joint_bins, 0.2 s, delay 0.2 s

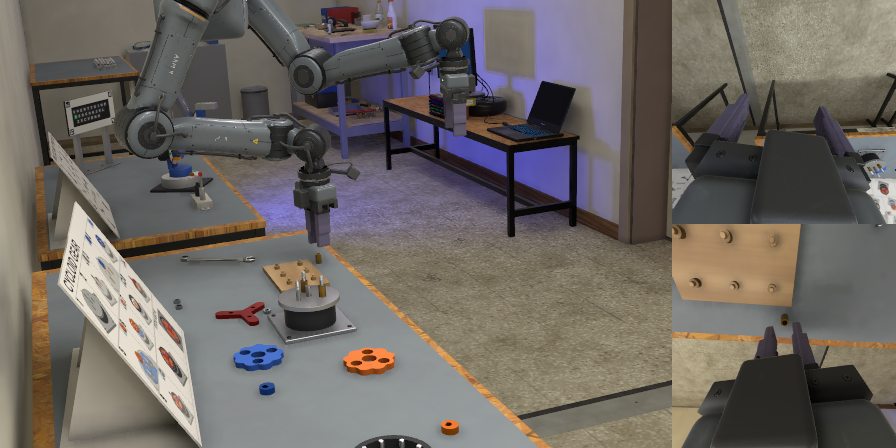R joints -32 10 -25 117 41 -82 136, 207 -184 904, 0 0 -100, -49 87 0, 25. L joints 30 -12 -29 76 15 -109 16, 539 -4 1089, 0 0 -100, 0 -100 0, 94. Torso joints 642. Base. Camera 168 -2047 1488, 4 96 -28, 100 -6 -7

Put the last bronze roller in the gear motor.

124 117 137 121 122 137 121 67 128 128 128 128 128 128 128 255 128 128 128 128
